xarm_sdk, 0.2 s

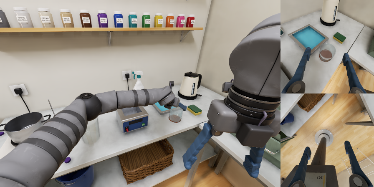R 327 -94 313, 0 0 -100, 17 -98 0, 124. L 807 15 152, 74 -22 -64, -28 -96 0, 118. Camera 107 27 594, 84 26 -48, 30 -95 0
right.set_servo_cartesian([326.8, -93.9, 313.3, -179.8, 0.1, 10.0])
right.set_gripper_position(850)
left.set_servo_cartesian([806.7, 14.9, 151.9, 180.0, -50.5, -16.5])
left.set_gripper_position(812)

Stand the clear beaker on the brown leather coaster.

right.set_servo_cartesian([326.8, -93.9, 313.3, -179.9, 0.1, 10.0])
left.set_servo_cartesian([795.2, 16.1, 162.0, 179.8, -50.1, -16.4])
